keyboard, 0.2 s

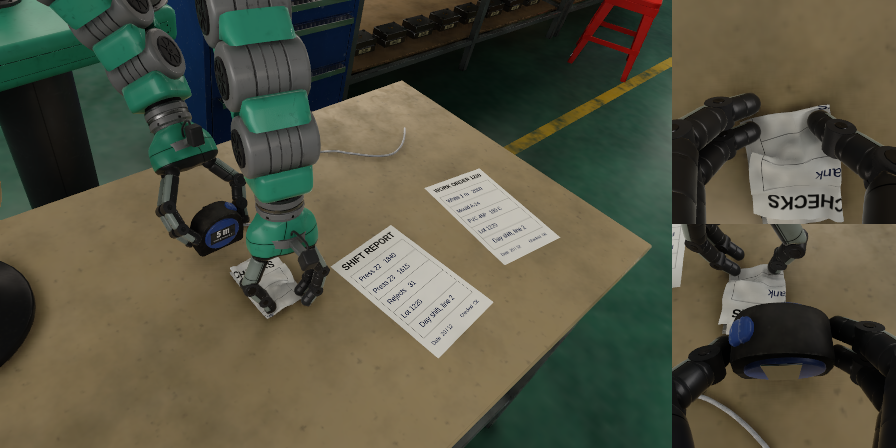R -96 536 516, 48 65 -59, -77 -1 -64, 64, tips 0 -42 145, 12 38 146, -12 40 146. L 15 583 436, 14 97 -17, -88 4 -47, 33, tips 0 26 145, 12 -25 147, -12 -25 146. Camera 602, 10 70 71, 99 -14 0

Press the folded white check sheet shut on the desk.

R> a5 f1 s5 x15 L> z6
